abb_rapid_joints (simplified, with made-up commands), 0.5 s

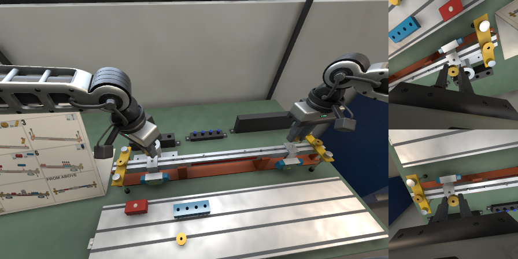R joints 85 77 -88 111 -92 87 -149, 386 -359 152, 0 1 -100, -7 100 1, 24. L joints 98 36 -103 117 -93 74 41, 387 88 152, 9 -8 -99, 64 76 0, 23. Torso joints 445. Base. Head -7 46. Camera 120 -10 500, 69 -8 -72, -12 -99 0
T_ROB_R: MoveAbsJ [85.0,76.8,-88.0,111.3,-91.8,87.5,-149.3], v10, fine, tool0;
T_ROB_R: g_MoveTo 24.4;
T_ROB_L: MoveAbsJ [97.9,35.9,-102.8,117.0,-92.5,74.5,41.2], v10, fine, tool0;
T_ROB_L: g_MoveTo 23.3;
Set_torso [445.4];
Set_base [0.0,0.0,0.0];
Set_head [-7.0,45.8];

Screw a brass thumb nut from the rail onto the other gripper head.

T_ROB_R: MoveAbsJ [84.8,77.7,-87.8,110.0,-92.1,87.6,-153.3], v30, fine, tool0;
T_ROB_R: g_MoveTo 0.0;
T_ROB_L: g_MoveTo 0.0;
Set_base [-0.2,0.0,0.0];
